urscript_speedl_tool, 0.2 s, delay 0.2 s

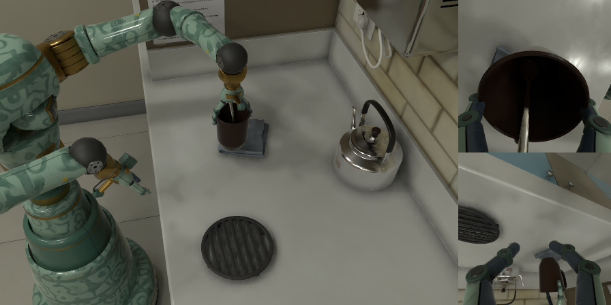R -187 729 592, 39 87 31, -63 0 78, 28, tips 0 -20 97, 0 19 97. L 5 728 803, 0 100 0, -96 0 -30, 77, tips 0 43 97, 0 -44 97. Camera 868, 0 73 69, 100 0 0

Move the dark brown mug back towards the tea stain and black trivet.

speedl(in_tool([0.000, 0.000, 0.000, 0.00, 0.00, 0.00]), a=5) # right
rq_move(169) # right
set_thumb([0.000, 0.000, 0.000]) # right
set_index([0.000, 0.000, 0.000]) # right
speedl(in_tool([0.072, 0.124, 0.072, 0.00, 0.00, 0.00]), a=5) # left
rq_move(65) # left
set_thumb([0.000, 0.000, 0.000]) # left
set_index([0.000, 0.000, 0.000]) # left
